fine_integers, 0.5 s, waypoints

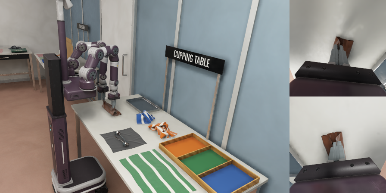R 313 -95 91, 0 0 -100, -100 -2 0, 2. L 306 124 87, 0 0 -100, 100 2 0, 5. Base. Camera -451 -1715 885, 52 77 -36, 84 -54 6
31267,-9461,9085,22385,-22033,-59,170,30614,12373,8650,-21945,-22479,42,545,0,0,0

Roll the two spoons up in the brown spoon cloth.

36336,-9440,7493,22498,-21929,-3,0,35549,12523,7098,-21876,-22530,23,692,17,0,0
